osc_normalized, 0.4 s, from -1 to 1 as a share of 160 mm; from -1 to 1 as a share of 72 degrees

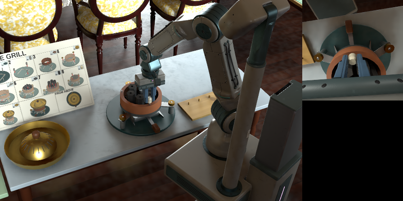R 397 72 139, -1 0 -100, 37 93 0, 20. Base. Camera -562 1066 1259, 53 -56 -63, -71 -71 3

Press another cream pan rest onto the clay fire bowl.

[-0.003, 0.001, -0.017, 0.000, 0.000, 0.000, 1.00, 0.000, 0.000, 0.000]
